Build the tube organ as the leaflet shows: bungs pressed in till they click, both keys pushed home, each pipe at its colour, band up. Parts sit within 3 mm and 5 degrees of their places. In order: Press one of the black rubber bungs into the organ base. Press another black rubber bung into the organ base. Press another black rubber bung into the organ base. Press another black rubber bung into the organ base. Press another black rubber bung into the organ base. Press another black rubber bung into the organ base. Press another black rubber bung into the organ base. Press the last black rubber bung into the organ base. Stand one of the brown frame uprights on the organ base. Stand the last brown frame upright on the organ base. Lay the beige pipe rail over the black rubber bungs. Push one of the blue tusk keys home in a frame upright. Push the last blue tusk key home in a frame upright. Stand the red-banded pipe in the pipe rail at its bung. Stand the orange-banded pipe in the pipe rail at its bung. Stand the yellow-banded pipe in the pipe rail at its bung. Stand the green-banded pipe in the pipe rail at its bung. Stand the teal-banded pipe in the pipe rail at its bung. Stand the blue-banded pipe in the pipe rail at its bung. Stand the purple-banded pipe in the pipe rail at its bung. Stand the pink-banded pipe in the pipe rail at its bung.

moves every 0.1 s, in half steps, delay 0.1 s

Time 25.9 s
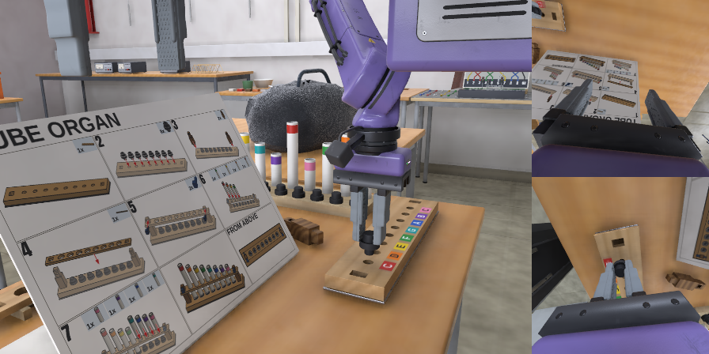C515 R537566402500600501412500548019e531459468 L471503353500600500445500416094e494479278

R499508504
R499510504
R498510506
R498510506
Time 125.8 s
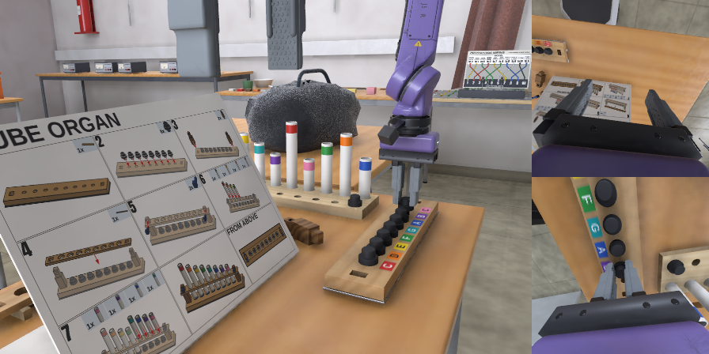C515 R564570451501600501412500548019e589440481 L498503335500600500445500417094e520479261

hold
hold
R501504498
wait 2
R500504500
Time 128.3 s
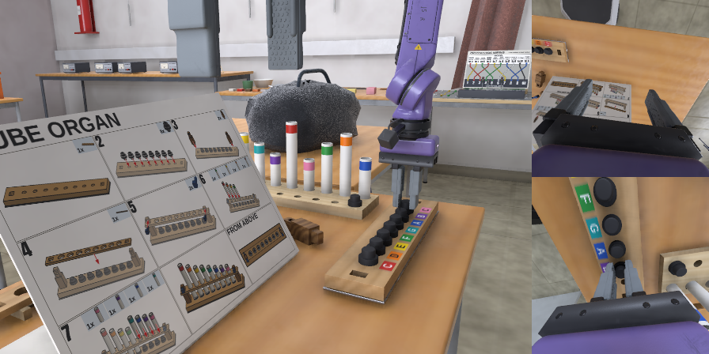C515 R564571451501600502412500548019e588441481 L498503335500600500445500417094e520479261

hold
R499504502
R499506502
hold
R499508502
R499510502
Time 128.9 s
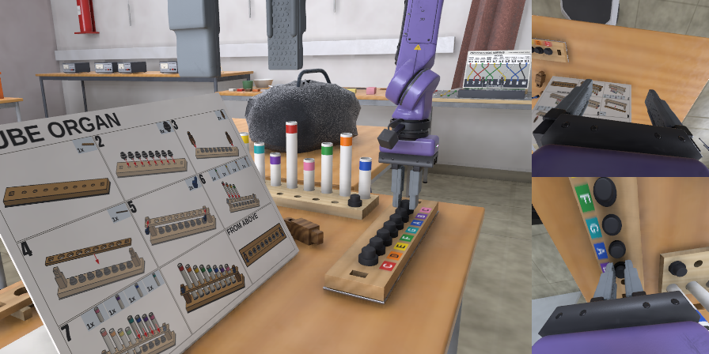C515 R564571451501600501412500548019e588441481 L498503335500600500445500417094e520479261

R499510502500500500500
R501512503
hold
R501512503
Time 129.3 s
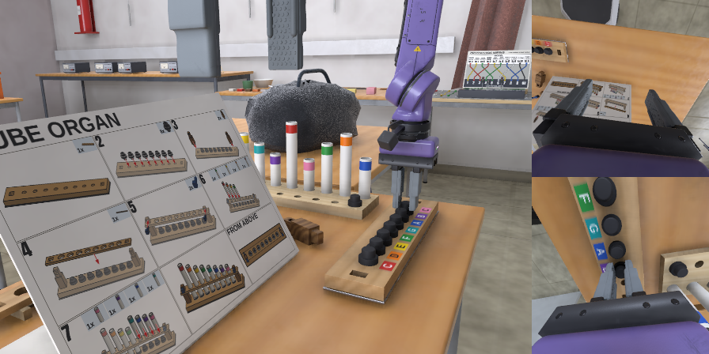C515 R564572451501600501412500548019e588442481 L498503335500600500445500417094e520479261

R501512503501500498500
hold
R501512503
R501514503
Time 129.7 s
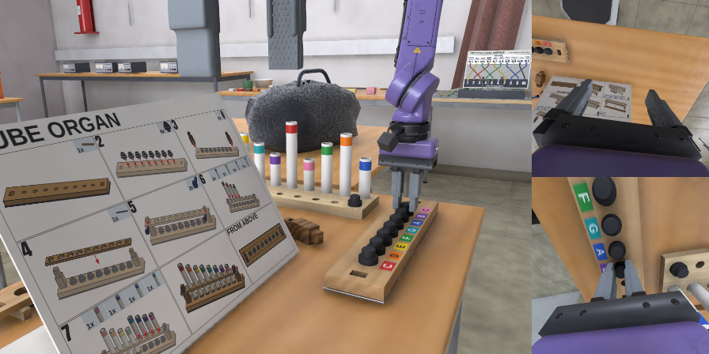C515 R564572452501600502412500548019e587442481 L498503335500600500445500417094e520479261

hold
R499516502
hold
R501514503
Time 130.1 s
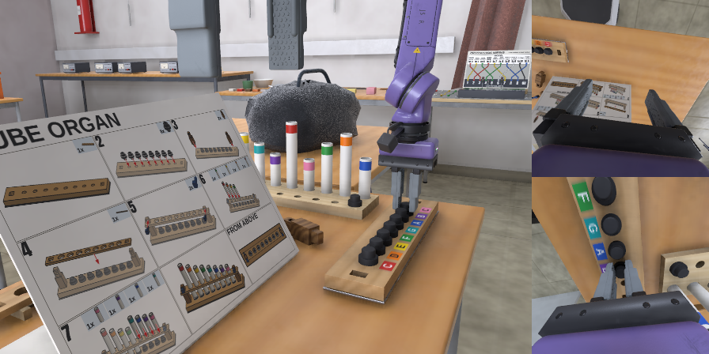C515 R564572452501600503412500548019e587442481 L498503335500600500445500417094e520479261

R499502502500500500500
hold
hold
hold
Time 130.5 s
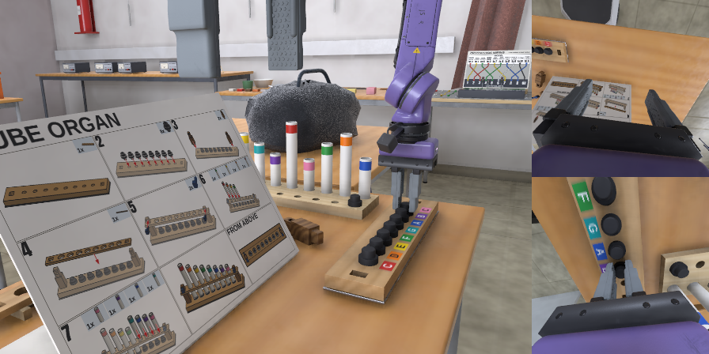C515 R564572452502600502412500548019e587442481 L498503335500600500445500417094e520479261

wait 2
R499500502
R499498502
hold
R498496503
R500500500
R499500502
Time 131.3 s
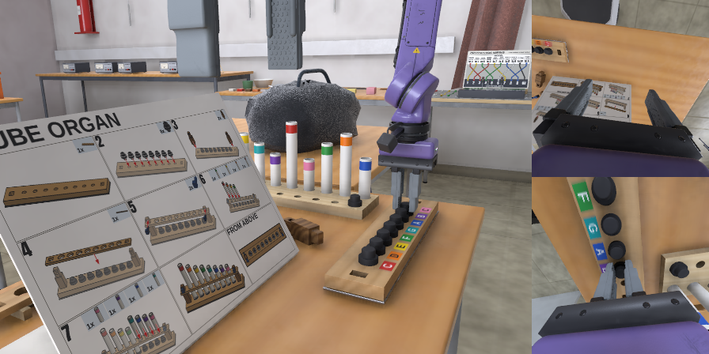C515 R564572452502600502412500548019e587442481 L498503335500600500445500417094e520479261

hold
hold
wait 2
R499500502500500500515
R498500503
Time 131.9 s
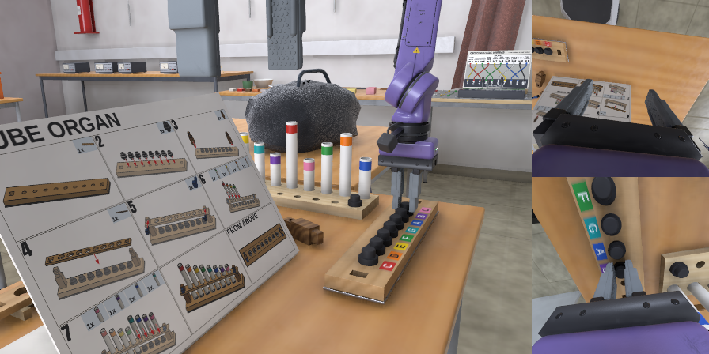C515 R564572452502600502412500548021e587442481 L498503335500600500445500417094e520479261

hold
hold
R500496500
R500486500
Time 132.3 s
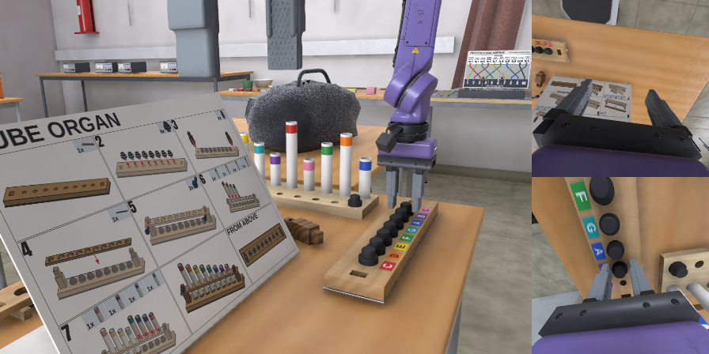C515 R564572452502600502412500548034e587442481 L498503335500600500445500417094e520479261

R497472501499500502500
R489458509
R474452521496500502500
R454462539
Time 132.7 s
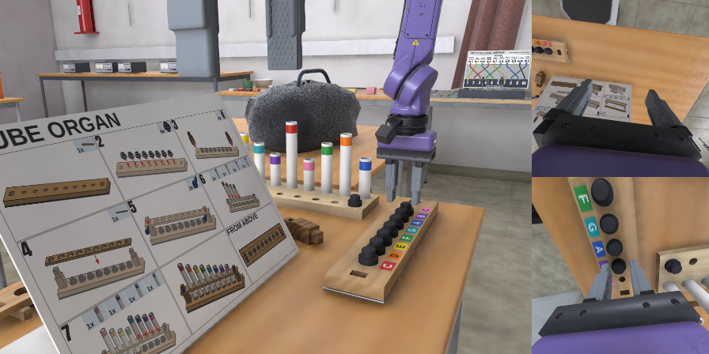C515 R563568453501600502412500548034e589439481 L498503335500600500445500417094e520479261

R433476555
R417490567
R412498571
R420508566
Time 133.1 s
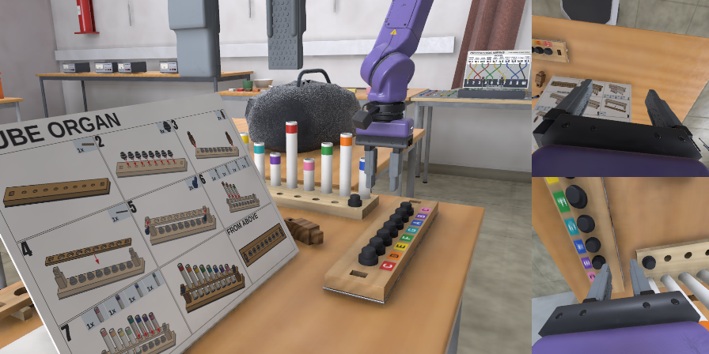C515 R553564461501600501412500548034e591437481 L498503335500600500445500417094e520479261

R437516556
R461526539
R481530524
R493524510
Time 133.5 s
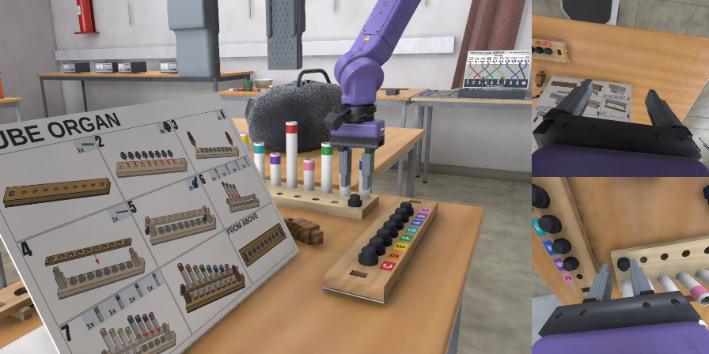C515 R544567469501600500412501548034e590442483 L498503335500600500445500417094e520479261

hold
R499506502
hold
hold
R502504501
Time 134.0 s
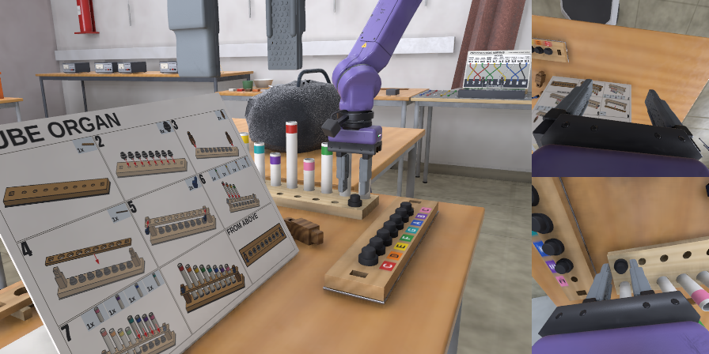C515 R543569470501600501412500548034e589445483 L498503335500600500445500417094e520479261

R503510502
R505518503
R504526505502500501500
R504526505
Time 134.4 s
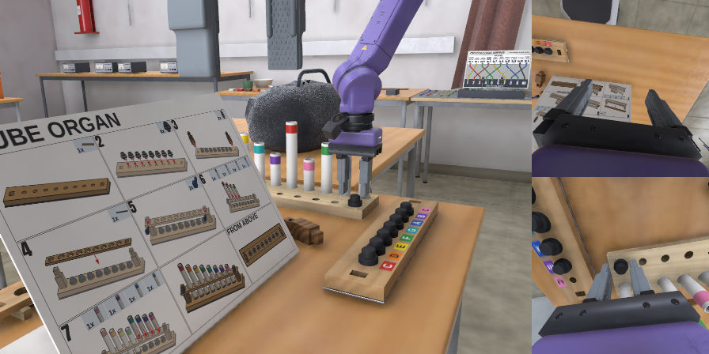C515 R544571470501600501412500548034e589446484 L498503335500600500445500417094e520479261

R504522505
hold
hold
hold
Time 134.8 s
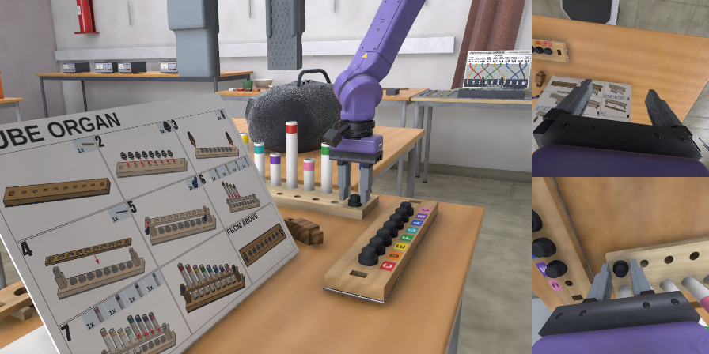C515 R544574471500600501412500548034e588448484 L498503335500600500445500417094e520479261

hold
R500500500500500500466
hold
hold
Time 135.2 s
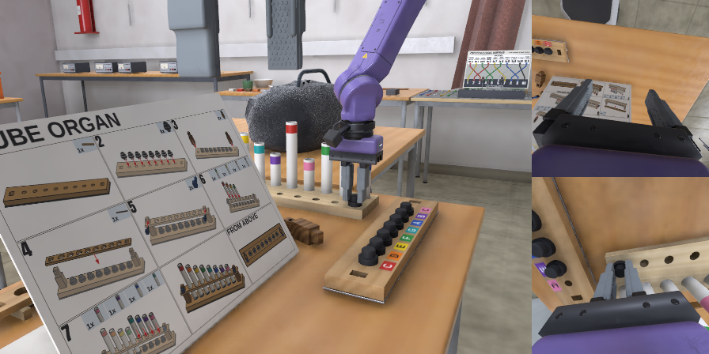C515 R544574471500600501412500548019e588448484 L498503335500600500445500417094e520479261

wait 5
R500488500
R498474499
R499454497
R505440496e524454500
R524436490498500499500
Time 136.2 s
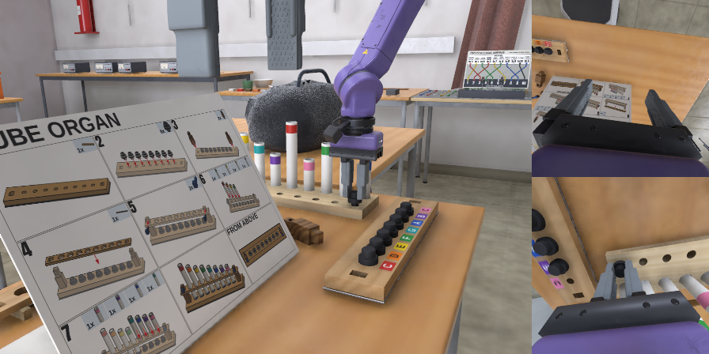C515 R544571471500600501412499548019e589446484 L498503335500600500445500417094e520479261

R547440481
R571458471
R585476464e533452494
R598490461
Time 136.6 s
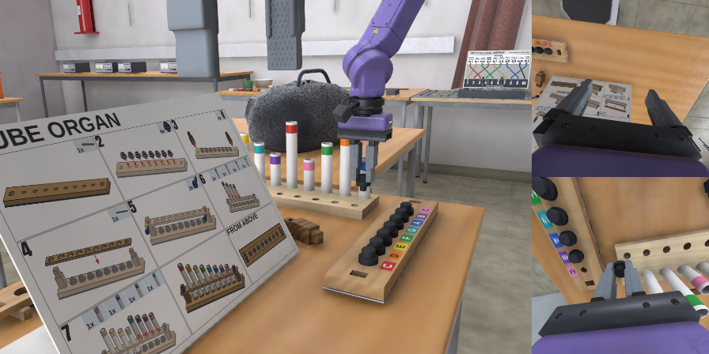C515 R549562468500600501412500548019e595438484 L498503335500600500445500417094e520479261

R602498461
R593510464
R574524471
R546536479
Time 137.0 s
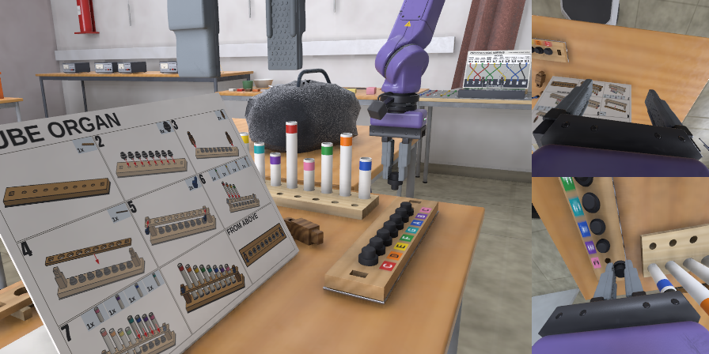C515 R564561463500600501412500548019e599432483 L498503335500600500445500417094e520479261

R522538489
R508530496
hold
hold
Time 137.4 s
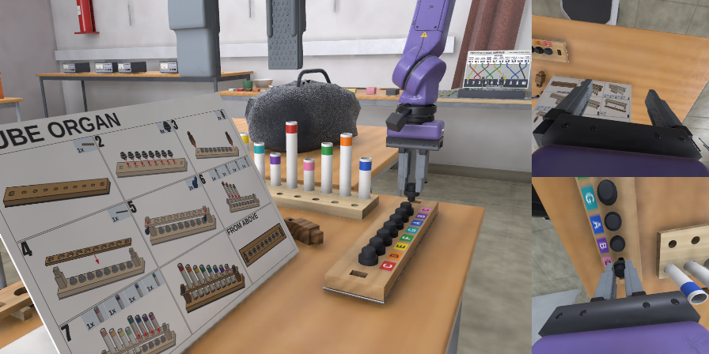C515 R570566460501600501412500548019e598436484 L498503335500600500445500417094e520479261

hold
hold
hold
hold
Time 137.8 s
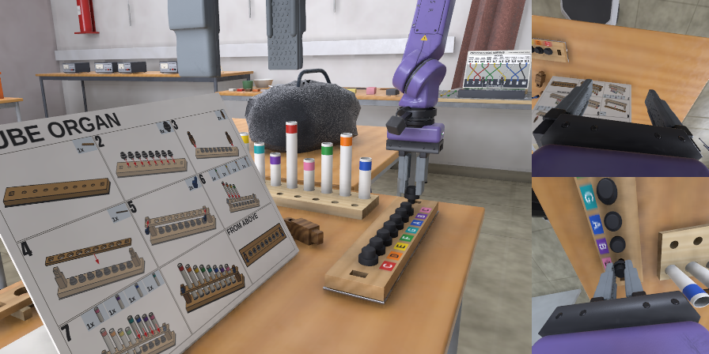C515 R570567460501600501412500548019e597436484 L498503335500600500445500417094e520479261

hold
R500502500
R499504502
R498508503
R496510502
R497512501
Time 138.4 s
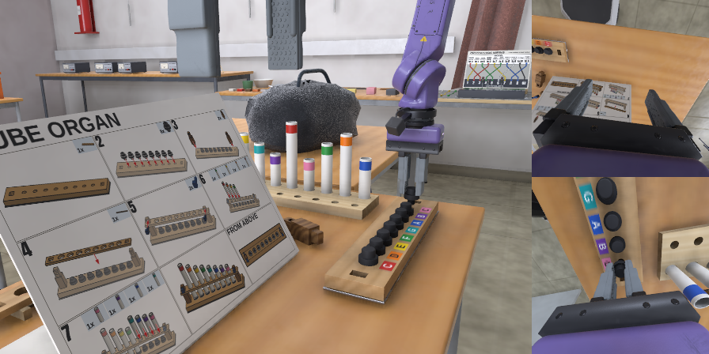C515 R570568461501600501412500548019e597437484 L498503335500600500445500417094e520479261

R499512502
R500512500
hold
hold
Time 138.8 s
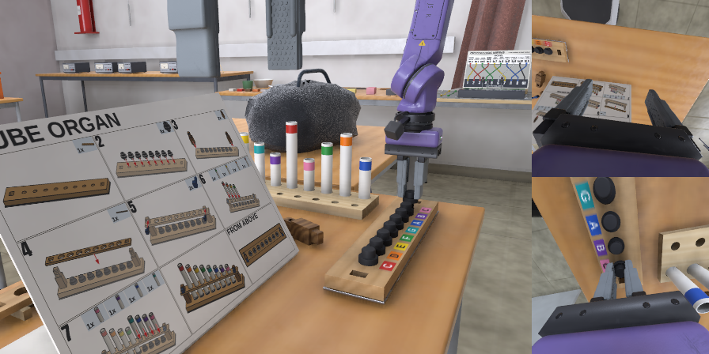C515 R569570461501600501412500548019e596438485 L498503335500600500445500417094e520479261

R499502502
hold
hold
hold
R499502502
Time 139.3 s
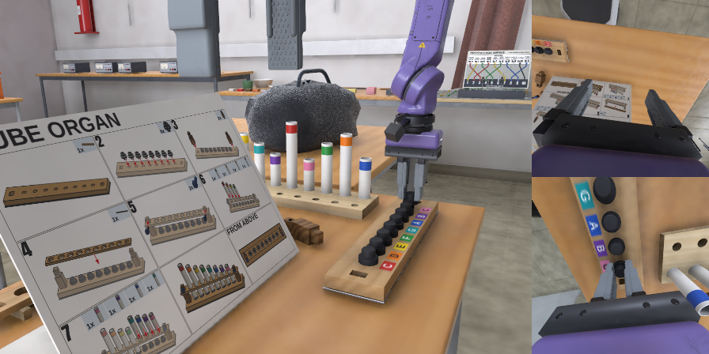C515 R569570461501600500412500548019e596439485 L498503335500600500445500417094e520479261

R499504502
hold
R499504502
hold
R499504502
hold
R499504502
R499504502
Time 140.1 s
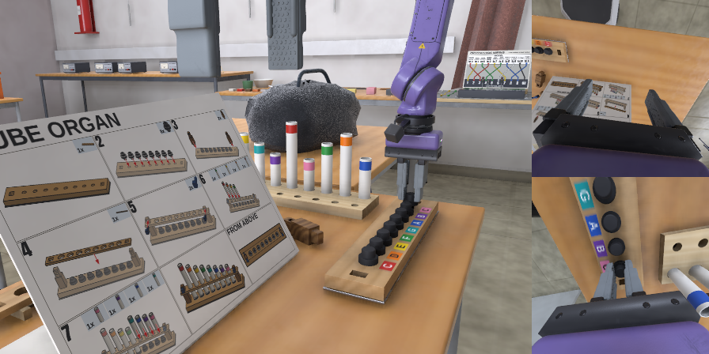C515 R569571461501600500412500548019e596439485 L498503335500600500445500417094e520479261

hold
R499506502
hold
hold
hold
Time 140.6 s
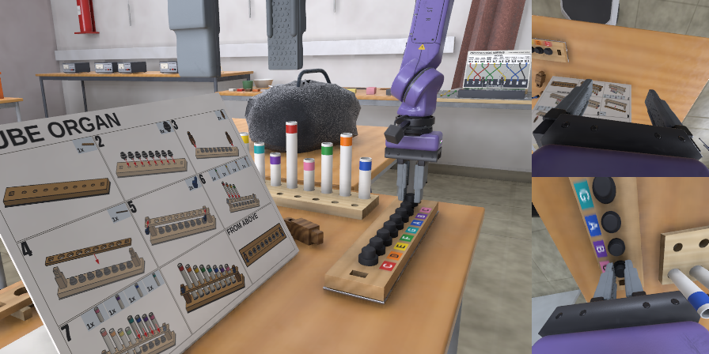C515 R569571461501600500412500548019e595440485 L498503335500600500445500417094e520479261

hold
R499504502
R501506503
R499506502
R500504500
R497504501
R497506501
hold
R499508502
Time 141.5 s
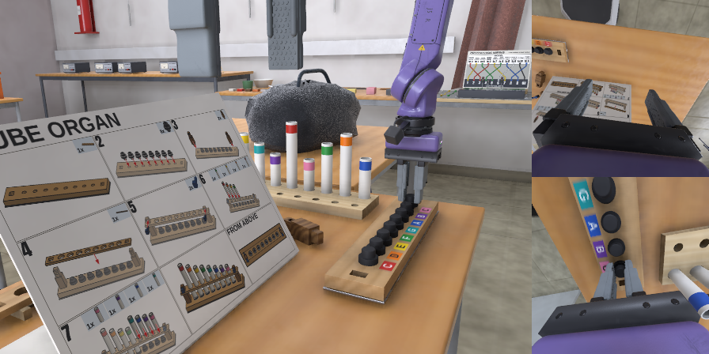C515 R569572461501600501412500548019e595440485 L498503335500600500445500417094e520479261

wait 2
R502508501500498500500
hold
R502510501
R501512503501500498500
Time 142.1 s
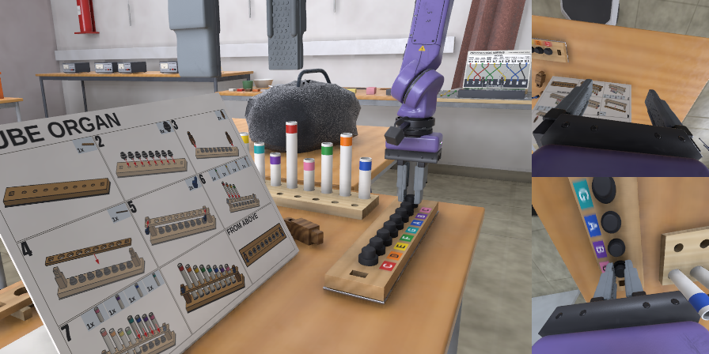C515 R569572461501600501412500548019e595440485 L498503335500600500445500417094e520479261

hold
R501512503
R501510503503500499500
R501512503
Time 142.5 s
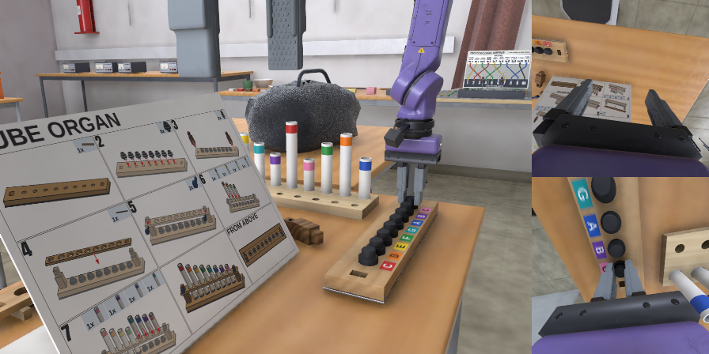C515 R569573461501600501412501548019e594441485 L498503335500600500445500417094e520479261

R501512503
R502514501500500500500
hold
R502516501
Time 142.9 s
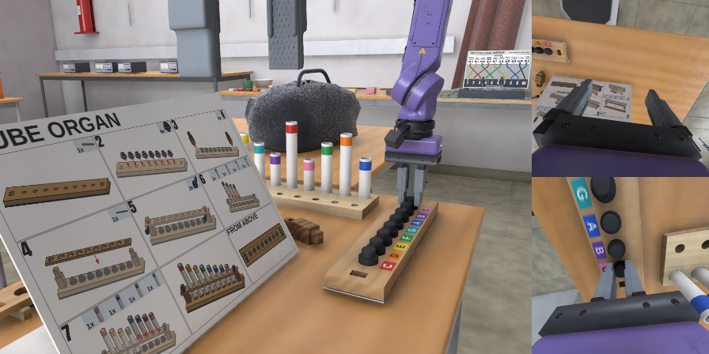C515 R569573461501600502412500548019e594442485 L498503335500600501445500417094e520479261

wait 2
R502516501500500500500
R501514503
R499502502
hold
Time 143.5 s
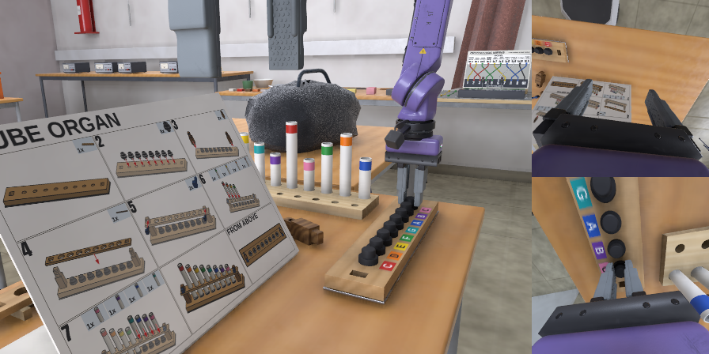C515 R569573461501600503412499548019e594442485 L498503335500600501445500417094e520479261

hold
hold
hold
hold
R501500503
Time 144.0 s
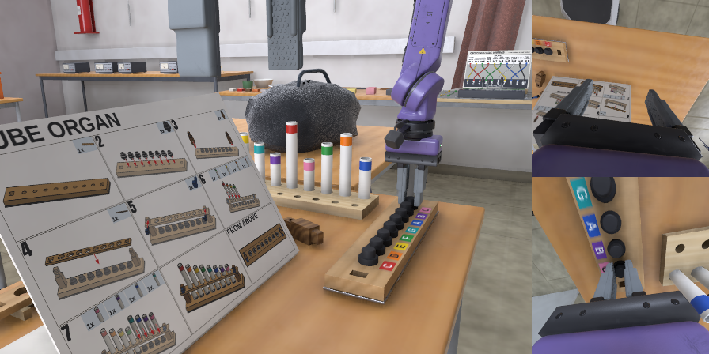C515 R569573461501600502412500548019e594442485 L498503335500600500445500417094e520479261

hold
R501498503
R500500500
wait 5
R500500500500500500515
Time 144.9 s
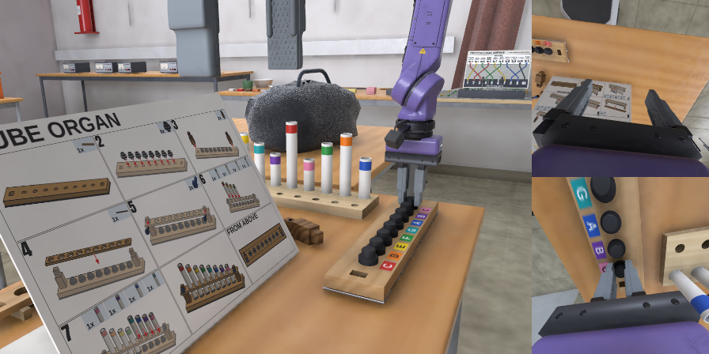C515 R569573461501600502412500548019e594441485 L498503335500600500445500417094e520479261

hold
hold
hold
R500498500
R500486500
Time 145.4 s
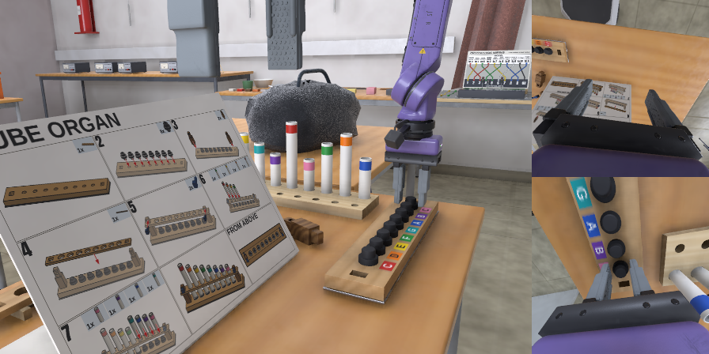C515 R569573461501600503412500548034e594441485 L498503335500600500445500417094e520479261

R499470502
R496450502497496501500
R486438503497490501500
R468448500497480501500
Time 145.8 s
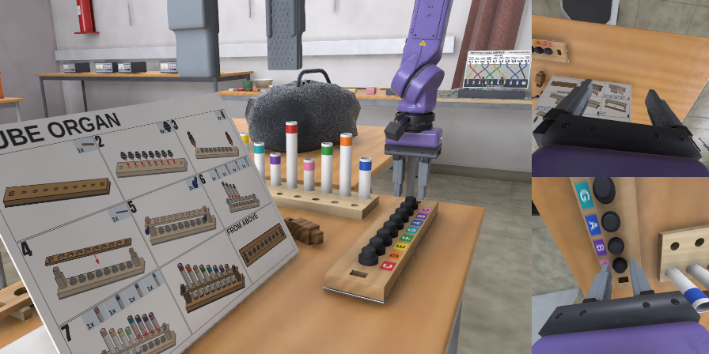C515 R569568461501600502412500547034e595438484 L498503335500600500445500417094e520479261

R450464499497468501504
R436484497498460499500
R429492497498456499497
R426496495500454500500
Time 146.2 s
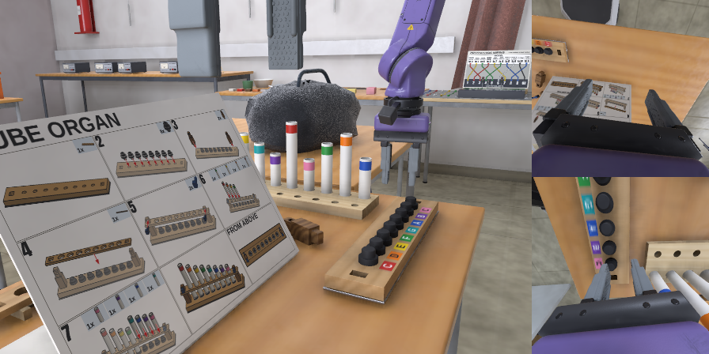C515 R562563461501600501406500533037e595432481 L498503335500600500445500417094e520479261

R426496495500454500500
R426496495500454500500
R425496497500454500500
R425496497500454500500
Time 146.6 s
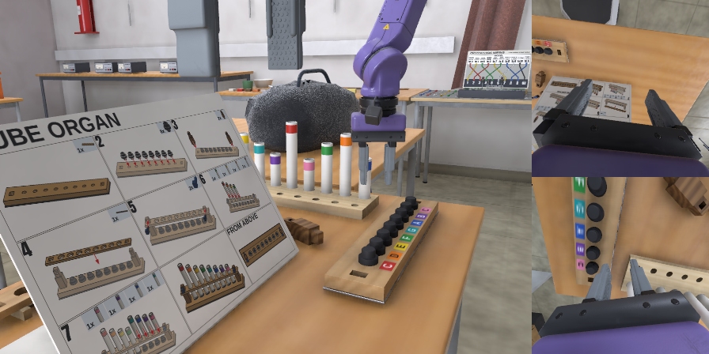C515 R551562460501600501400501509035e590435480 L498503335500600500445500417094e520479261

R425496497500452500500
R425498497499452502500
R425498497501454503500
R423500498502454504500
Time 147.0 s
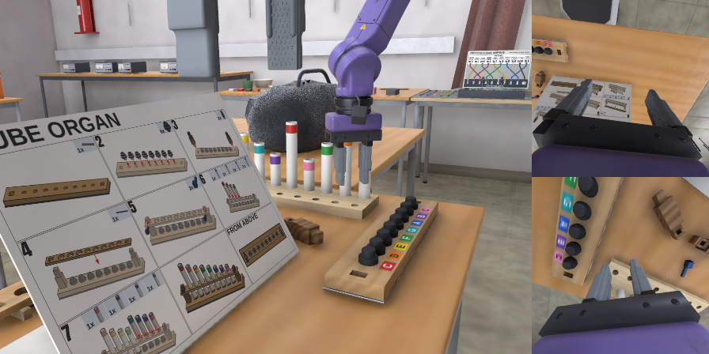C515 R539562459501600501401501484035e586438479 L498503335500600500445500417094e520479261

R424500501505454503504
R427502503507454505500
R431502506508454506500
R433502509509456508497
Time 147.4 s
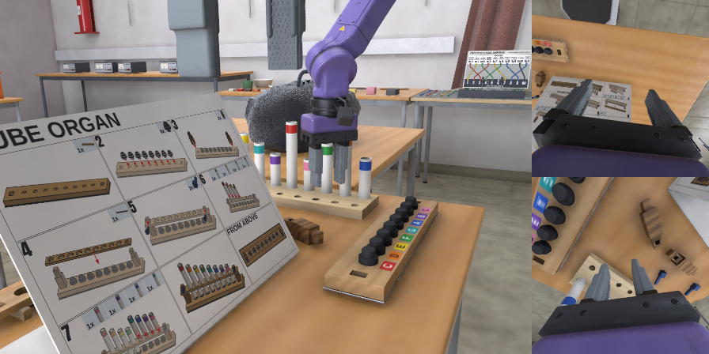C515 R528562459498600503408500461039e581442477 L498503335500600500445500417094e520479261

R433502509509456508500
R434502511510456510500e473514479
R436504509510456510500
R434504508512456511500
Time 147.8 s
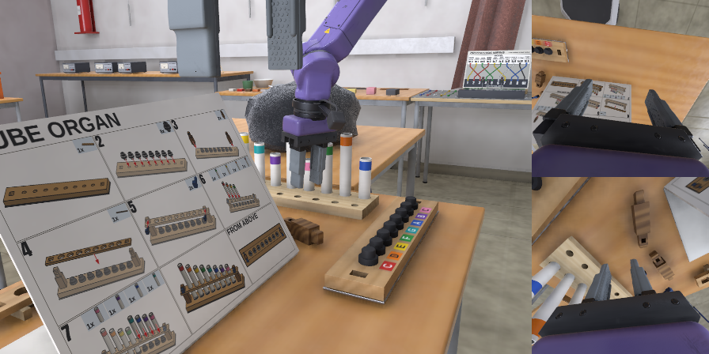C515 R518562461493600507420499440036e577446474 L498503335500600500445500417094e520479261

R435506506512456511500
R434506508512456511504
R435506506511456512500
R435508506511458512500
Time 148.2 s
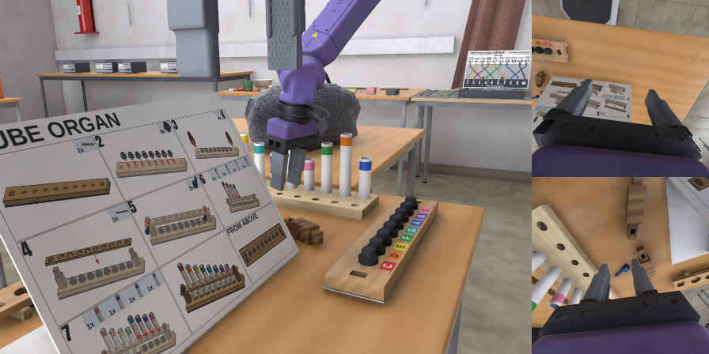C515 R508563462486598510436499423040e573448471 L498503335500600500445500417094e520479261

R434510501511460512500
R437522488509468508500
R440532478505478506500
R453536473503488502503
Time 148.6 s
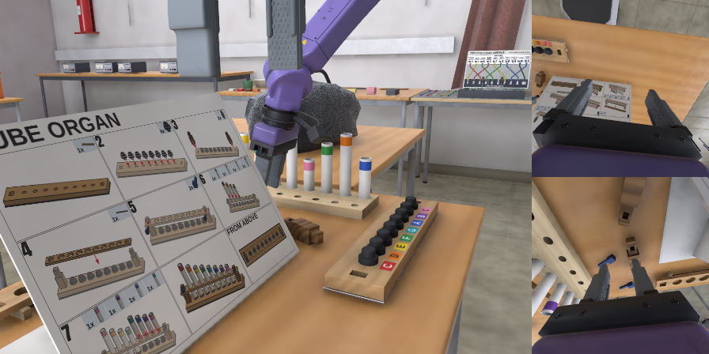C515 R498565462478597512453500412040e570453469 L498503335500600500445500417094e520479261

R464532475
R478520482502498501495
hold
R497504498
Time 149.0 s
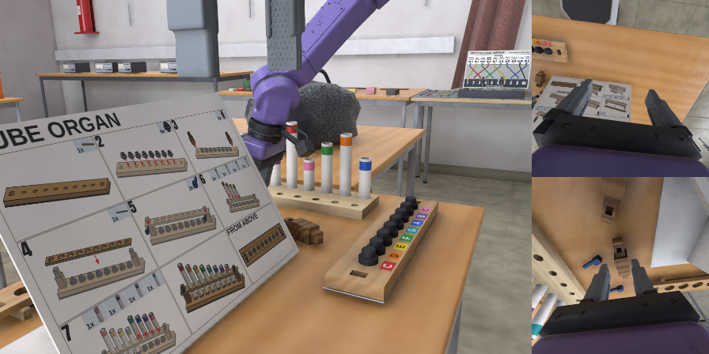C515 R493570458477597512456501410038e566460464 L498503335500600500445500417094e520479261

hold
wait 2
R499506502
R496514502
R495524504499502502500
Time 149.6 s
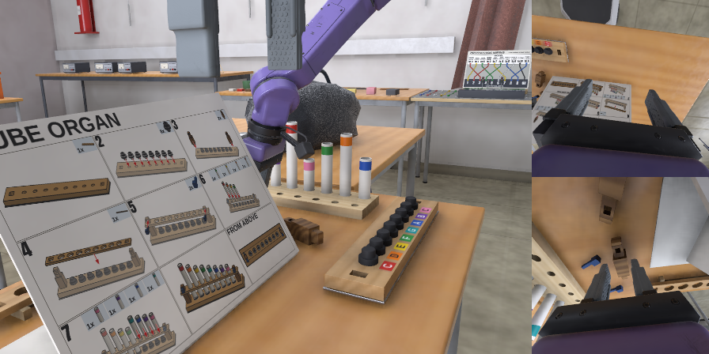C515 R492571458477596512456501410038e565461464 L498503335500600500445500417094e520479261

R492532504
R491536506
R491538506
R492534504
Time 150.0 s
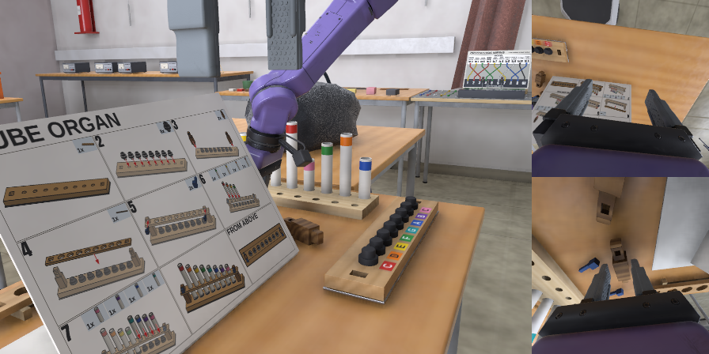C515 R491574459476596512455500410038e565465463 L498503335500600500445500417094e520479261

R495528504
R496518502
hold
hold
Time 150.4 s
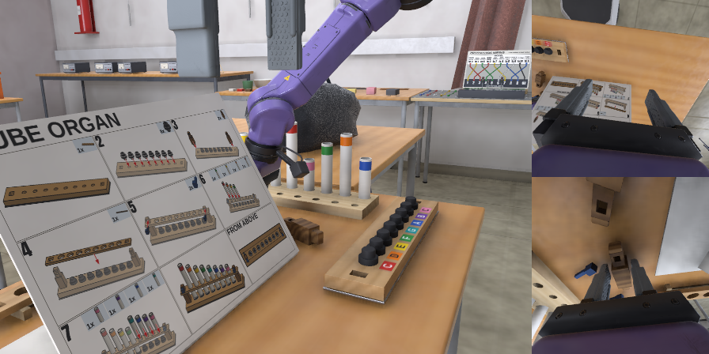C515 R490579459476596512455500411038e564470462 L498503335500600500445500417094e520479261

hold
R500500500500500500462
hold
hold
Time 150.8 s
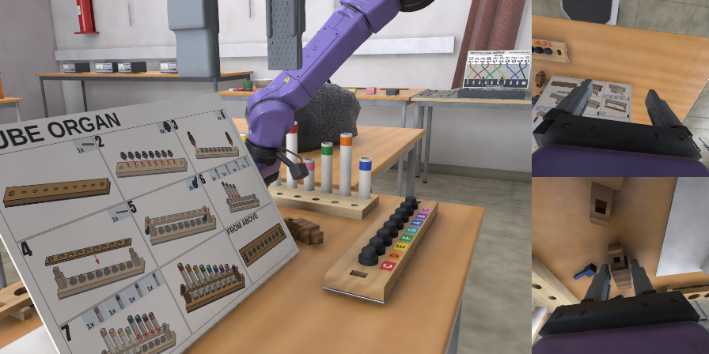C515 R490580459476596512455500411026e564470462 L498503335500600500445500417094e520479261

hold
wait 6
R503490502
R509476504
R517454504e507446515 Le501500498
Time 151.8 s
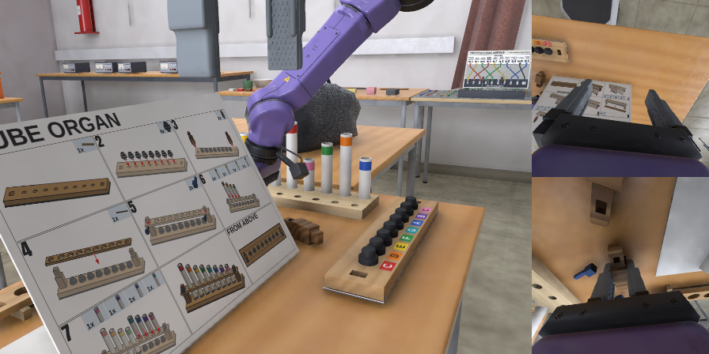C515 R490579459476596512455500411025e564470462 L498503335500600500445500417094e520479261

R525438505499502502500
R537430503495510504500
R545432505490522508500
R551444504485530511500
